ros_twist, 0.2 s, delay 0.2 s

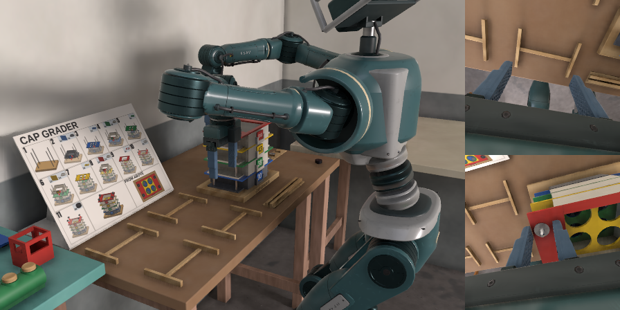R 468 5 210, 1 0 -100, 0 -100 0, 30. L 326 183 162, 0 0 -100, -1 -100 0, 84. Base. Camera -259 1159 584, 47 -82 -32, -87 -49 0

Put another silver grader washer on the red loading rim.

right_twist: {linear: {x: -0.008, y: -0.158, z: 0.124}, angular: {x: 0.00, y: 0.00, z: 0.00}}
right_gripper: {position: 0.031}
left_twist: {linear: {x: 0.000, y: 0.000, z: 0.000}, angular: {x: 0.00, y: 0.00, z: 0.00}}
left_gripper: {position: 0.084}
cmd_vel: {linear: {x: 0.000, y: 0.000}, angular: {z: 0.00}}
